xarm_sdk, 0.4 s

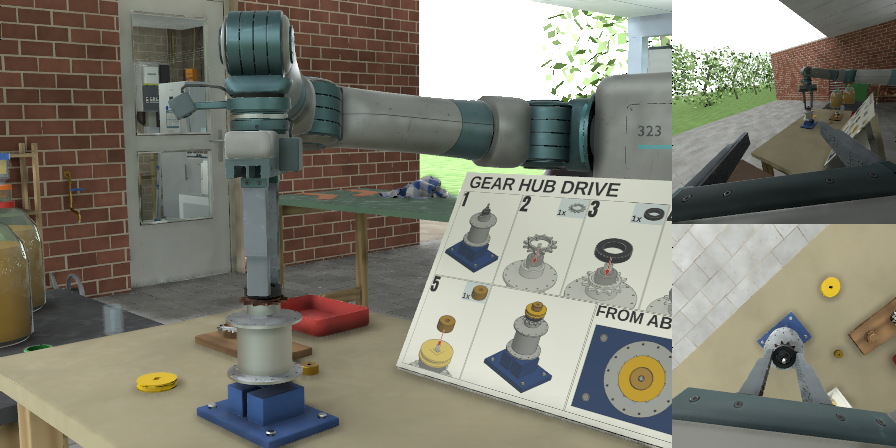R 718 -351 164, 0 1 -100, -90 -43 0, 42. L 652 356 302, 35 -93 -10, -93 -35 4, 128. Base. Camera 1398 176 333, -84 -53 -12, -53 85 -1
right.set_servo_cartesian([718.1, -351.3, 164.0, -179.8, 0.2, -64.4])
right.set_gripper_position(278)
left.set_servo_cartesian([652.1, 356.1, 301.5, 160.6, -83.8, -50.0])
left.set_gripper_position(850)
base.move(0.0, 0.0, 0.0)

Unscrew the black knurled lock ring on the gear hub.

right.set_servo_cartesian([717.3, -352.1, 164.1, -179.8, 0.0, -6.8])
right.set_gripper_position(213)
left.set_servo_cartesian([652.2, 356.0, 301.6, 161.3, -83.8, -50.6])
